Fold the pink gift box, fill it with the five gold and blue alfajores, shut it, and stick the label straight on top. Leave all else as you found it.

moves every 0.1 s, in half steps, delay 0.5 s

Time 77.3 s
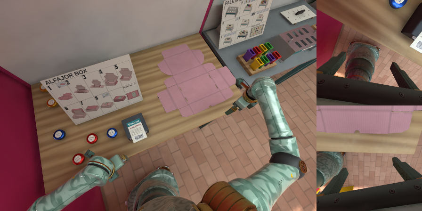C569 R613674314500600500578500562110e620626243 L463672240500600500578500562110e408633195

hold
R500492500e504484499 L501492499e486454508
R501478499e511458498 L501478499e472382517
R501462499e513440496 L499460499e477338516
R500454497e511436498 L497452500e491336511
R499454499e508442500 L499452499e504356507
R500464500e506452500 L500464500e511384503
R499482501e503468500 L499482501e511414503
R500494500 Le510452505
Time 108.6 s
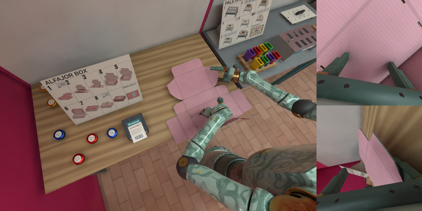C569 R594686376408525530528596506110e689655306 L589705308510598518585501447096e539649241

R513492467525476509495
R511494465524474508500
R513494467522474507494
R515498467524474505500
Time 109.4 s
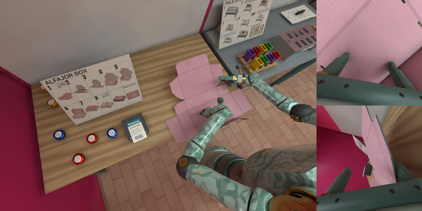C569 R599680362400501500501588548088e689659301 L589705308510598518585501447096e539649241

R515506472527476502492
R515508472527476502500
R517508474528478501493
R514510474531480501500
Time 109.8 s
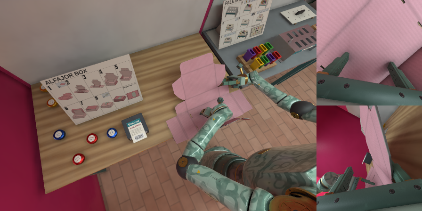C569 R602680355402500481488576563077e688656304 L589705308511598518584500446096e539649241

R512510475532482503492
R512508478532486503500
R512508478534490504492
R512506481535494508500
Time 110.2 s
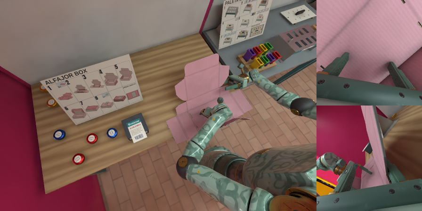C569 R605681349406503465474561575064e687654308 L589705308511598518584500446096e539649241

R511504482535496511495
R512504481533498513500
R512504478532500511500
R512506478532500511500e528522469
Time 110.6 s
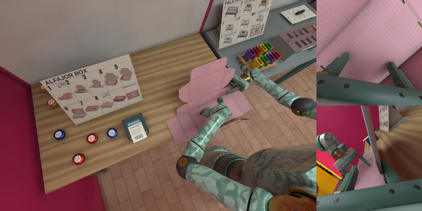C569 R608683344411511456464540584049e688654308 L589705308511598517584500446096e539649241

R512508478533500513500
R512510478533500515500
R511510476532500514500
R508506485518500508500
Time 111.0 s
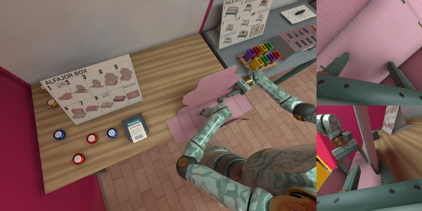C569 R610684340411515458460514590045e693658302 L589705308511598517584500446096e539649241

hold
hold
hold
R495496510485500495500
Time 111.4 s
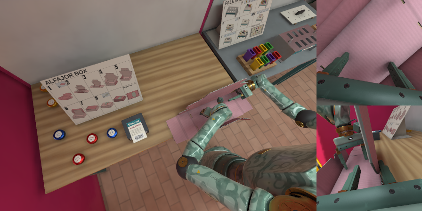C569 R612686335409516462460486591045e698663295 L589705308511598517584500446096e539649241

R489494521471500489504
R486492526465502486500
R486492526465506483500
R488494525468512483500
R488494522471518483506
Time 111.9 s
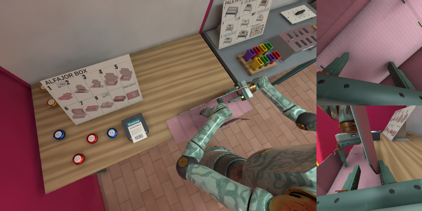C569 R613686333409516463460480589045e699664292 L589705308511598517584500446096e539649241

R489496521474522483500
R491496519478524482500
R492498521480524481500
R495502524480526481495
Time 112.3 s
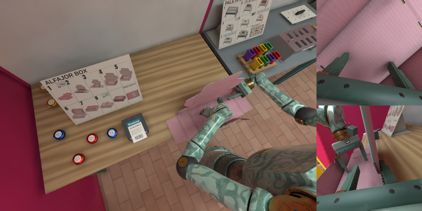C569 R611685338410517460461505592049e696661299 L589705308511598517584500446096e539649241

R500506530482526481500
R506510538484526480491
R511512544485526478500
R517512547487526477491
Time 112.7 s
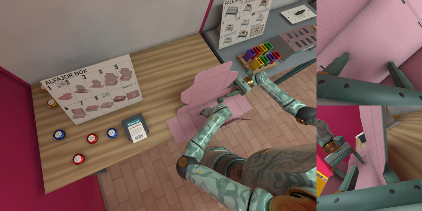C569 R608684342407522470477527593055e698661298 L589705308511598517584500446096e539649241

R524514549490528477500
R529518549491528478494
R528516542485530484500
R523514531481530491495
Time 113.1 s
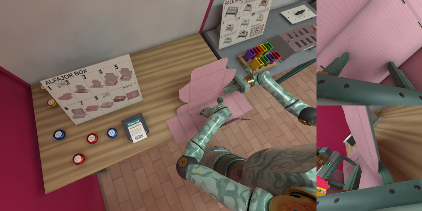C569 R608685348407532484499542591041e701661298 L589705308511598517584500446096e539649241

R518512522478528496500
R516512518476528498495
R514512515476528498500
R515512513475528499495
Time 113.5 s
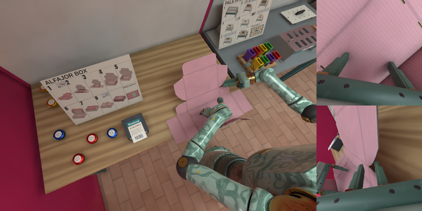C569 R613688359412547499524548584026e705659301 L589705308511598517584500446096e539649241

R515510513475526499500
R515512513475526499500
R515514511475528499500
R515514508475528499496
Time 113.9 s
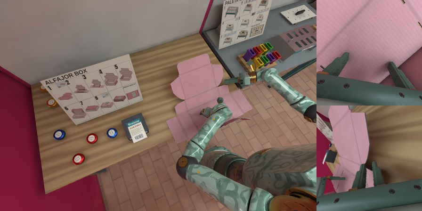C569 R617691364415552509543559568016e707659301 L589705308511598517584500446096e539649241

R515512505475528499500
R513510502476528500500
R514512498475528499500
R514514495475526499495
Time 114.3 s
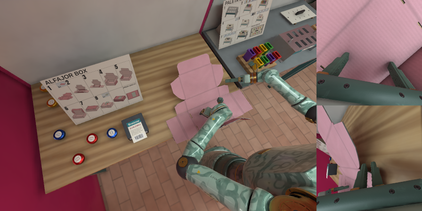C569 R620693367418555516555570546011e709659300 L589705308511598517584500446096e539649241

R514514495475526499500
R514512495475528499500
R516512494475528499500
R514512495477526499500
